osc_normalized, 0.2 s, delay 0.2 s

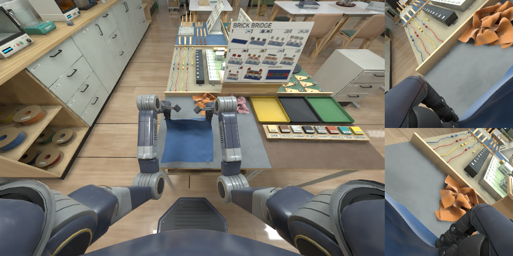R 566 -92 96, 1 0 -100, 99 15 1, 0, tips 16 40 125, 27 49 125, 5 49 125, -10 43 56, -22 41 51. L 572 135 97, 0 1 -100, -99 15 0, 0, tips 14 -37 126, 19 -48 125, 6 -47 126, -10 -43 56, -22 -41 51. Base. Head 0 54. Camera 106 0 644, 58 0 -81, 0 -100 0

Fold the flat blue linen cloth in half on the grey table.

[-0.111, -0.005, 0.020, 0.000, 0.000, 0.000, 1.00, 0.000, 0.000, 0.000, 0.000, 0.000, 0.000, 0.000, 0.000, 0.000, 0.000, 0.000, 0.000, 0.000, 0.000, 0.000, -0.116, 0.000, 0.020, 0.000, 0.000, 0.000, 1.00, 0.000, 0.000, 0.000, 0.000, 0.000, 0.000, 0.000, 0.000, 0.000, 0.000, 0.000, 0.000, 0.000, 0.000, 0.000, 0.000, 0.000, 0.000, 0.000, 0.000]
